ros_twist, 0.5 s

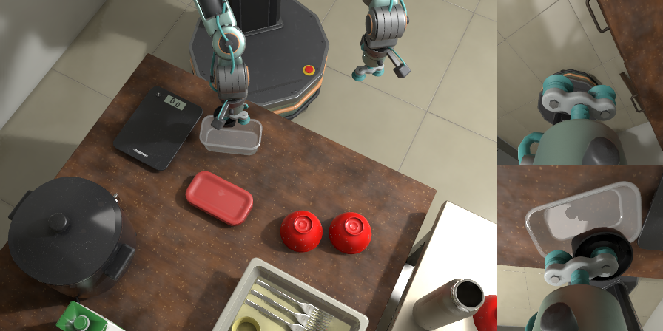R 601 -250 837, 0 0 -100, -40 -91 0, 0. L 631 79 944, 0 0 -100, 0 -100 0, 40. Camera 1239 -387 2043, -38 10 -92, 28 96 -1

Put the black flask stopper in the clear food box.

right_twist: {linear: {x: 0.012, y: -0.012, z: -0.001}, angular: {x: 0.00, y: 0.00, z: -0.01}}
right_gripper: {position: 0.000}
left_twist: {linear: {x: 0.000, y: 0.000, z: 0.000}, angular: {x: 0.00, y: 0.00, z: 0.00}}
left_gripper: {position: 0.040}
